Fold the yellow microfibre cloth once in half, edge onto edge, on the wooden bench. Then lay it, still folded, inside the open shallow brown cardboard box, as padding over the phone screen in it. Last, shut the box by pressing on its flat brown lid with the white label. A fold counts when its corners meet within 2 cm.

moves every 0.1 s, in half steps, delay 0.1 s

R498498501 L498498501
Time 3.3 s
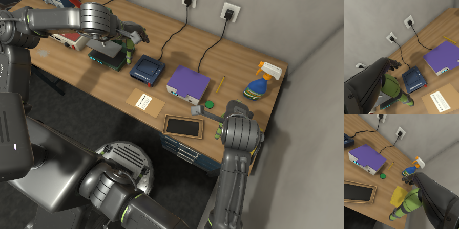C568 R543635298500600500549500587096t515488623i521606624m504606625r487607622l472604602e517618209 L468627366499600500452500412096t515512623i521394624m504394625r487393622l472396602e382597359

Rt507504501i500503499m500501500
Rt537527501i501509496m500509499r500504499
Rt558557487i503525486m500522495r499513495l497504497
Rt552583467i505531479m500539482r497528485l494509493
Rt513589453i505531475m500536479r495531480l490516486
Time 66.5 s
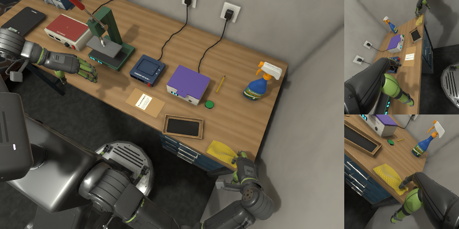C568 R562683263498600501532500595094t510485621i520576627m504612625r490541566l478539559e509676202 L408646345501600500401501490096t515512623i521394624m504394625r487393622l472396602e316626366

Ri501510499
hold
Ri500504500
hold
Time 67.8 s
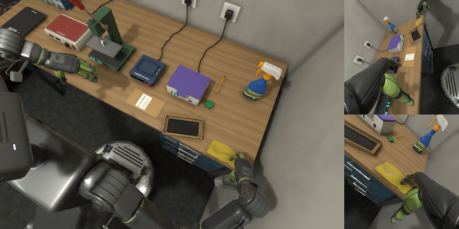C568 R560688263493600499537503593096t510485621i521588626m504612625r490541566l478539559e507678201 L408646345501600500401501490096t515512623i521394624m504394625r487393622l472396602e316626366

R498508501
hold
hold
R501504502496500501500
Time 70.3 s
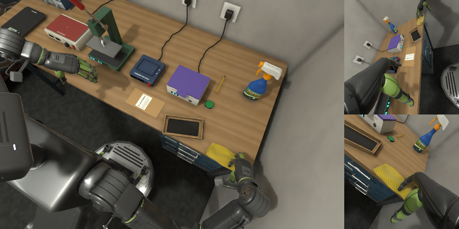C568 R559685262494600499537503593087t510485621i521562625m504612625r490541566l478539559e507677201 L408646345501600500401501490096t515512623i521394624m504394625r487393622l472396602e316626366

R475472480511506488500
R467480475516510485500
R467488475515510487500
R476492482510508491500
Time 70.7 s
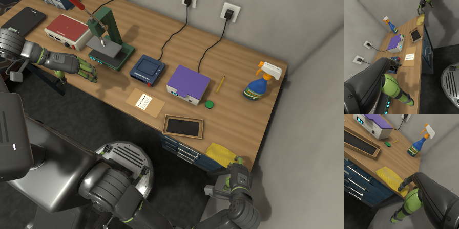C568 R554680258504599510543489590087t510485621i521562625m504612625r490541566l478539559e500686200 L408646345501600500401501490096t515512623i521394624m504394625r487393622l472396602e316626366

R487494491505504494500
hold
hold
hold
Rt505503501i500505501
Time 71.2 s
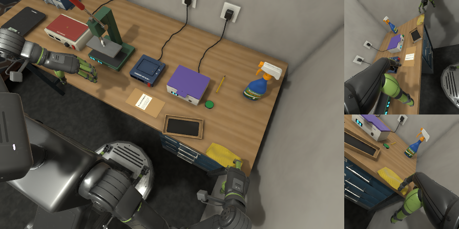C568 R552680256507599512544486589087t510485621i521562625m504612625r490541566l478539559e498688200 L408646345501600500401501490096t515512623i521394624m504394625r487393622l472396602e316626366

Rt533521504i501526501m500507499r500498506l500500501
Rt559551494i503553493m500520494r498509534l500500516
Rt560579474i505566479m500530487r493551554l493522541
Rt527592455i504553473m501528484r493595532l483565537
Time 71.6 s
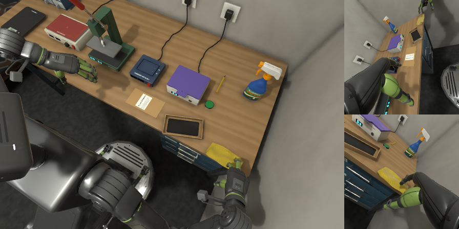C568 R552680256506599512544486589083t555514623i523599625m504625622r490541586l479538568e498688200 L408646345501600500401501490096t515512623i521394624m504394625r487393622l472396602e316626366

Rt492574458i503530478m501522484r494596498l479578513
Ri501513488m500512489l486561489
Ri501506494m500507493l495528483
Rt490506498i500503497m500503497r500505494l501509491
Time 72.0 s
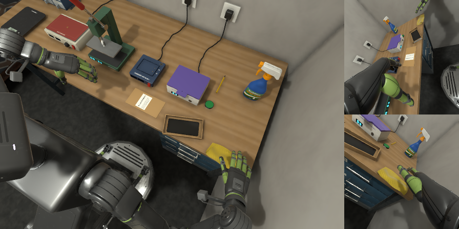C568 R552680256506599512544486589032t561600576i527642598m504652603r482643599l459619590e498688200 L408646345501600500401501490096t515512623i521394624m504394625r487393622l472396602e316626366

R496510507506502498500t494503499r500502498l501504495
R491528517513504494500
R485548527519508488500
R480562536524510484500t500501499
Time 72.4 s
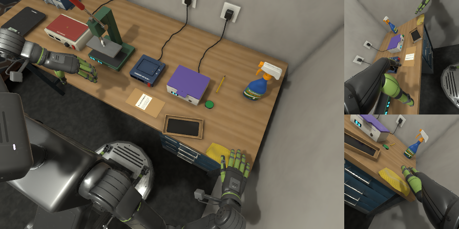C568 R551684259510598518545479587030t555603575i527643597m504654602r482645597l460623585e494692201 L408646345501600500401501490096t515512623i521394624m504394625r487393622l472396602e316626366

R478570538528510483500
R480572536529510485500
R483562526519508488500
R489548512508504493500
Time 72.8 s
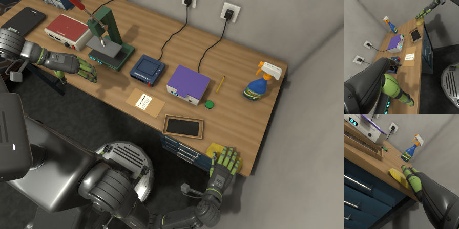C568 R547700268524590537548456576029t556604574i527643597m504654602r482645597l460623585e470712210 L408646345501600500401501490096t515512623i521394624m504394625r487393622l472396602e316626366

R492534502t501500500
R493526498
R493518496
R493514496501498502500t497501500
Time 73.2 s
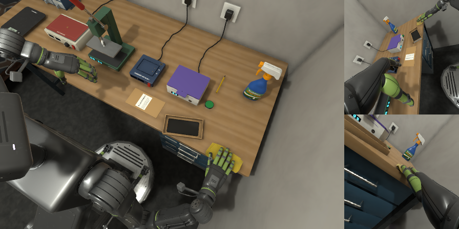C568 R546706268525589538548455575030t557604574i527643597m504654602r482645597l460623585e465713211 L408646345501600500401501490096t515512623i521394624m504394625r487393622l472396602e316626366

R491510492500494500500t496501500
R487508485498490501500
R489506485499490502500t501499501m500499501r500499501
R495506491i501498503
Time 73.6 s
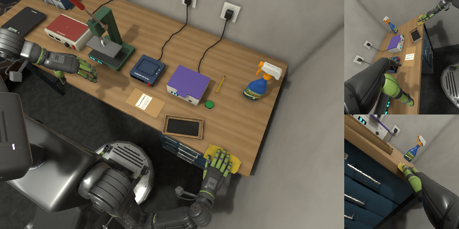C568 R543707266523589540544454577030t553605574i526645595m504655601r482646596l460623584e462713210 L407646345501600500401501490096t515512623i521394624m504394625r487393622l472396602e316626366

Rr500498502l500500501
R500504500i501497504m500498502
Rr500497503l500499502
Rm500498503l500499500
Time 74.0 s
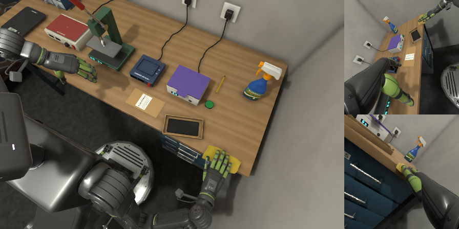C568 R543707265523588541543453577030t555604574i527645595m504654601r482646596l460624585e462713209 L407646345501600500401501490096t515512623i521394624m504394625r487393622l472396602e316626366

Rl500501499
Ri500497503r500498503
Ri500497503m500498502l500501499
Ri500496503l500501499
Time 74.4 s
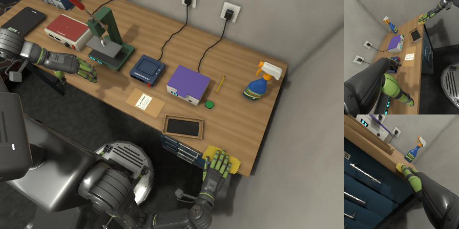C568 R543707265523588541543453577030t556604574i527644596m504654602r482645597l460624584e462713209 L407646345501600500401501490096t515512623i521394624m504394625r487393622l472396602e316626366

Rm500497502r500497503
Ri500496504
hold
hold
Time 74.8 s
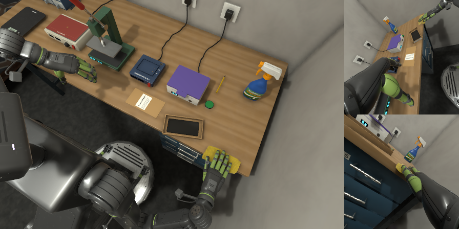C568 R543707265523588541543453577029t556604574i527643596m504653602r482645597l460624584e462713209 L407646345501600500401501490096t515512623i521394624m504394625r487393622l472396602e316626366

R499502498
R497496497r501498503
R497482497i500497504m500499502
R499464498498500501500
R508446500505500496500i500501500m500502499r500500499
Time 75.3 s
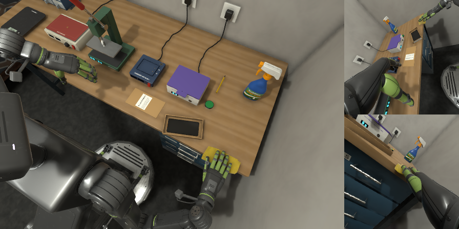C568 R542704264522589540543454578027t556604574i527641599m504652603r483643600l460624584e464712208 L408646345501600500401501490096t515512623i521394624m504394625r487393622l472396602e316626366

R516440497512500492500i500502498r499502498
R517446495516500491500i500502497
R513460496515500493500
R508478500507502496500r500501499
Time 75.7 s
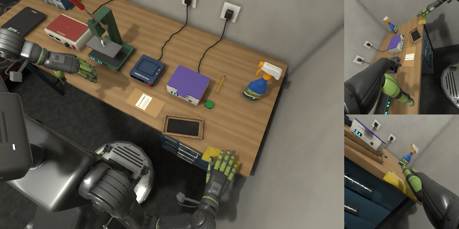C568 R545694263527584547541446574029t556604574i527642598m504654602r482645598l460624584e467711208 L408646345501600500401501490096t515512623i521394624m504394625r487393622l472396602e316626366

Ri500501499r500502498
hold
hold
hold
Ri500500501
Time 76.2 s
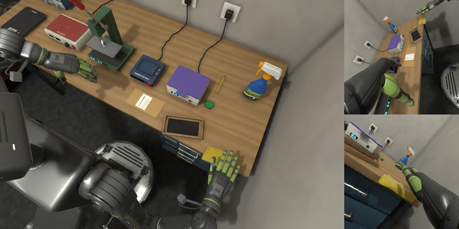C568 R546691263528582549540443571030t556604574i527644596m504654602r482646597l460624584e468711208 L408646345501600500401501490096t515512623i521394624m504394625r487393622l472396602e316626366

Rt511492505i498495506m500492507r500500499
Rt523467521i494484516m499458523r501474519l501490509
Rt514437538i490472522m500410510r504425519l506456521
Rt481414546i491473519m501404472r507400484l515423502
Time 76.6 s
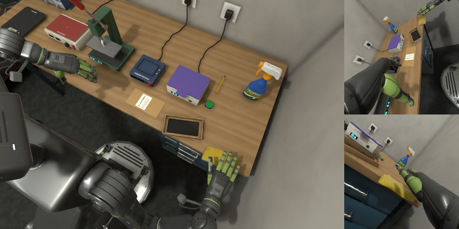C568 R546691263528582549541443571028t575577593i521630611m504611625r483617617l462611595e468711208 L408646345501600500401501490096t515512623i521394624m504394625r487393622l472396602e316626366

Rt442412531i494476513m502433453r507422453l517427470
Rt449445515r504466453l508457457
Rt464468500l506488473
Rt486488497m501499494r500499493l504500490
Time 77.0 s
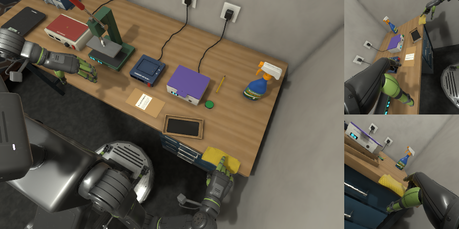C568 R546691263528582549541443571064t525497626i515607623m506544579r490540572l477539566e468711208 L408646345501600500401501490096t515512623i521394624m504394625r487393622l472396602e316626366

R501498502502500499500t493503499i500494502r500500495l501500496
R501500504509500495500t497513501i500488502m500500497
R504504507518500490500t499514500
R505504509521500487500t500511500i500488500
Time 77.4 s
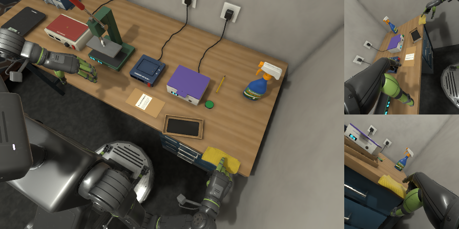C568 R547691264530579553539439569056t516499625i515597626m506544575r490540566l478539560e467712210 L408646345501600500401501490096t515512623i521394624m504394625r487393622l472396602e316626366

R505504509521500487500t500510500i500490500
R505504509521500487500t500513500i500489500
R505504509521500487500t500513500i500489500
R506506506521500487500t500510500i500490500
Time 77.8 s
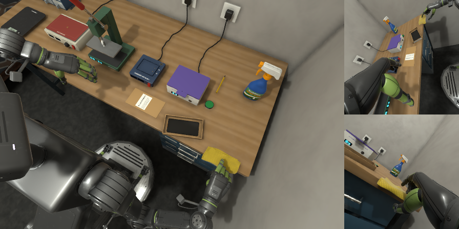C568 R548691266538564567531423556033t515515625i515582626m506544575r490540566l478539559e461718220 L408646345501600500401501490096t515512623i521394624m504394625r487393622l472396602e316626366

R506506506521500487500t500509500i500489500
R505506509522500489500t500508500i500488500
R505504511520500490500t500505500i500492500
R506504513512500492500t500508498i500489498m500500499r500500499
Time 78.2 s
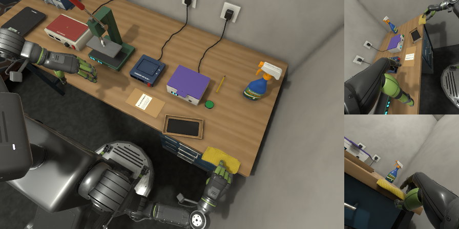C568 R549692268543549576524413542017t515525625i516569626m506544574r490540566l478539559e459720229 L408646345501600500401501490096t515512623i521394624m504394625r487393622l472396602e316626366

R507504515t500503500i500496500m501500500r500501500
R508504512t500510497i501489497m500500499r500500499
R507502510t502521493i503479492m500500497r500500497l501501498
R505500509t503529488i505471487r500500497
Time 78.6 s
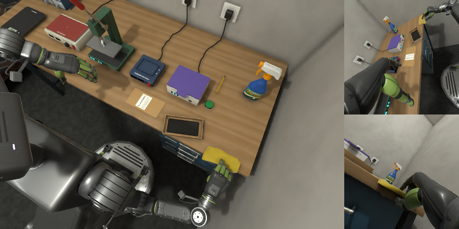C568 R551693271544547577523411541003t515534622i516560624m506544573r490540565l479539559e459721231 L408646345501600500401501490096t515512623i521394624m504394625r487393622l472396602e316626366

R504500507t502519493i503480492m500500497r500500497l501501497
R504502507t501511497i502487496m500500497r500500497
R504502507t501507499i501492498m500500497l500500498
R502500506t501503500i501495499m500500497r500500497l500500498
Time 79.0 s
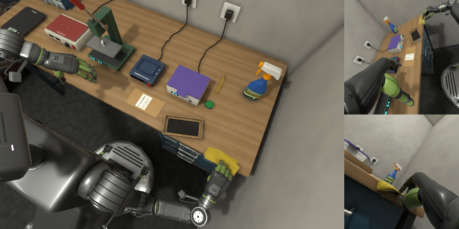C568 R551692270544547577523412541000t516538622i516555623m506544569r490540561l479540556e460721231 L407646345501600500401501490096t515512623i521394624m504394625r487393622l472396602e316626366

R502498506t500502500i500497500m500500497r500500497l500500498
R502496506t500500501i500499500m500500497l500501498
R501496504t500499501i500500501r500501498l500501498
R501494502i500501501m500501500r500502500l500501499
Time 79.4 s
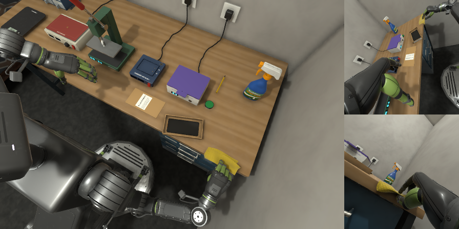C568 R551691270544547577523412541000t515535623i516555624m506544566r490540559l479540554e460721231 L408646345501600500401501489096t515512623i521394624m504394625r487393622l472396602e316626366

R501494502t500499500i500502501m500500502r500501501l500500501
R501494502m500500503r500500503l501499502
R500494500m500500503l501499503
R500494500t500501500m500500503r500500503
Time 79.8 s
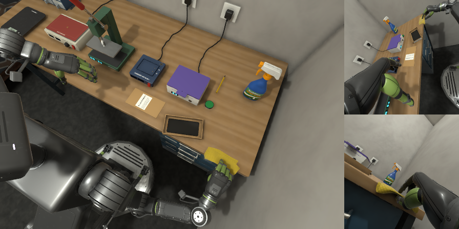C568 R551690271544547577523412541002t515533624i516557625m506544568r490541560l479540554e460721230 L408646345501600500401501490096t515512623i521394624m504394625r487393622l472396602e316626366

Rm500500503l500500502
Rt500500501i500501501r500500502l500500502
Rm500500502
Rr500499502
Rt500501500i500499500
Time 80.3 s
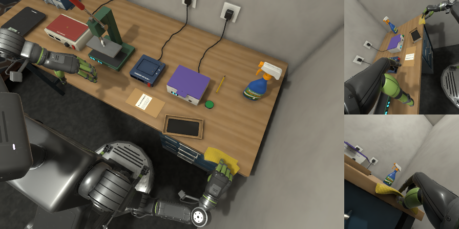C568 R551690270544547577523412541002t515534624i516558626m506544572r490540564l479540558e460721230 L408646345501600500401501490096t515512623i521394624m504394625r487393622l472396602e316626366

Rm500500501l500499501
Rt500505499i500495499
R498500501t501509497i501492497m500500497r500501498l500500498
R498500499i501492497r500500497
Rt501507498i501494498l501501497
R499500498m500500497r500500497l501501498
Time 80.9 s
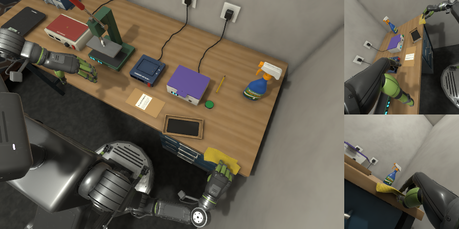C568 R551690270544547577523412541000t515537623i517554624m507544570r490541563l479539556e460721230 L408646345501600500401501490096t515512623i521394624m504394625r487393622l472396602e316626366

R499500496m500500497r500500497l501501498
Rm500500497l500500498
R498500499i501494498m500500497r499500497l500500498
R498500499m500500497l500500498
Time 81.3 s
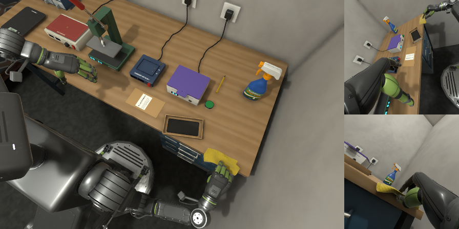C568 R550690269544547577523412541000t515537624i517554625m507544567r491540560l479540554e460721230 L408646345501600500401501490096t515512623i521394624m504394625r487393622l472396602e316626366

R499500498
R499500498m500501498r500501499l500501499
Rl500501499
hold
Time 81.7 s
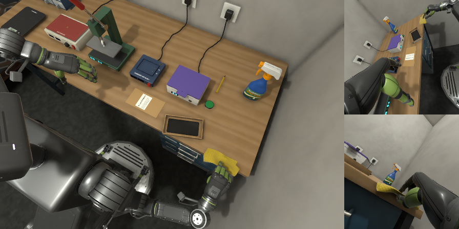C568 R550690269544547577523412541000t515537624i517554625m507545563r490541557l478541552e459720229 L408646345501600500401501490096t515512623i521394624m504394625r487393622l472396602e316626366

Rr500501499
hold
Rr500501499
Rr500502499
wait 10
R501496502 L501496502
R501484502e501484504 L501486502e500482500
R501470502e501468504 L501470502e499466498
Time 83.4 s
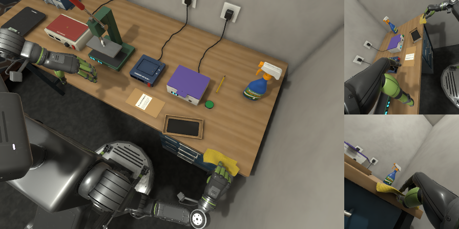C568 R550690269544547577523412541000t515537624i517554625m507545563r490543556l478541551e460720229 L408646345501600500401501490096t515512623i521394624m504394625r487393622l472396602e316626366

R500458500e502460501 L501458502e500456500
R500450500e505458496 L501450502e504456501
R501448502e505458496 L500450500e504456501
R501456502e502458499 L500456500e502458501
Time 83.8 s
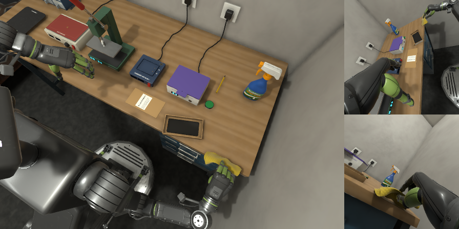C568 R550680269544547577523412541000t515537624i517554625m507545563r490543556l478541551e460710229 L408635345501600500401501490096t515512623i521394624m504394625r487393622l472396602e317615366

R500460500e501458502 L499462502e500460500
R500460500e500458500 L499460502e500458500
R501458502e502458499 L501458502e500456500
R499458502e500458500 L500458500e502456499
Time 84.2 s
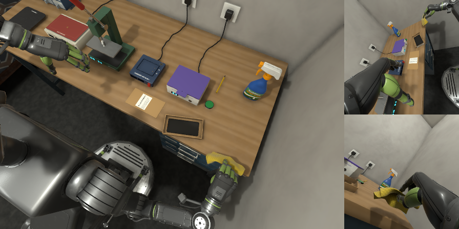C568 R550672269544547577523412541000t515537624i517554625m507545563r490543556l478541551e460704229 L408628345501600500401501490096t515512623i521394624m504394625r487393622l472396602e316608366

R501460502e500460500 L500460500e500460500
R500466500e499460502 L501468502e498464501
R500480500e497470503 L501482502e498474499
Re497488503
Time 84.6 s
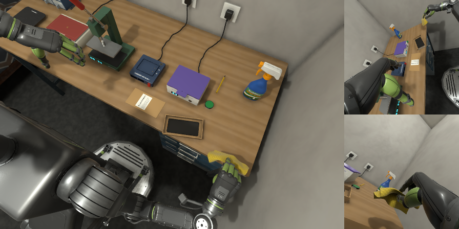C568 R550663269544547577523412541000t515537624i517554625m507545563r490543556l478541551e460693230 L408619345501600500401501490096t515512623i521394624m504394625r487393622l472396602e316598366

hold
hold
hold
hold
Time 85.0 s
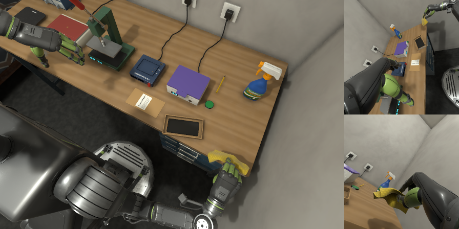C568 R550663269544547577523412541000t515537624i517554625m507545563r490543556l478541551e460693230 L408619345501600500401501490096t515512623i521394624m504394625r487393622l472396602e316598366

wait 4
R484502522498494501500
R468504545498490501500
R456506562499488502500
R450506568499486502500 L499498502
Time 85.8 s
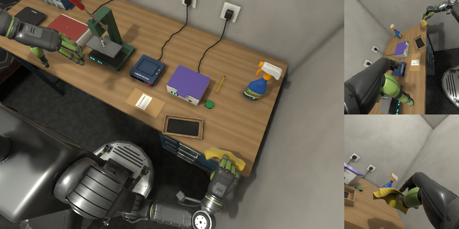C568 R546663273541548578522412542000t515537624i517554625m507545563r490543556l478541551e458694231 L408619345501600500401501490096t515512623i521394624m504394625r487393622l472396602e316598366

R448508570496484501500
R448508570496484501500
R448510570498484501500t500507498
R450510568498484501500e475498493
